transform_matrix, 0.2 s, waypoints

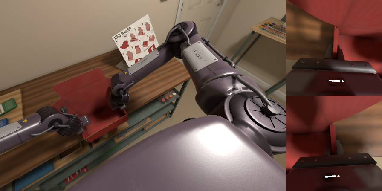R 494 -114 885, 39 1 -92, 0 -100 -1, 13. L 492 119 888, 41 0 -91, -1 -100 0, 13. Base. Head -34 56. Camera 109 -39 1520, 47 -31 -83, -56 -83 0
right matrix: 0.921 0.003 0.390 0.494 0.000 -1.000 0.008 -0.114 0.390 -0.008 -0.921 0.885; gripper: 0.013
left matrix: 0.913 -0.010 0.408 0.492 -0.009 -1.000 -0.003 0.119 0.408 -0.001 -0.913 0.888; gripper: 0.013
base: 0.000 0.000 0.000
head: -0.592 0.973

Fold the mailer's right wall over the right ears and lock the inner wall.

right matrix: 0.900 0.000 0.436 0.496 0.000 -1.000 0.000 -0.115 0.436 0.000 -0.900 0.874
left matrix: 0.898 -0.001 0.439 0.497 -0.001 -1.000 0.001 0.118 0.439 -0.001 -0.898 0.888; gripper: 0.000
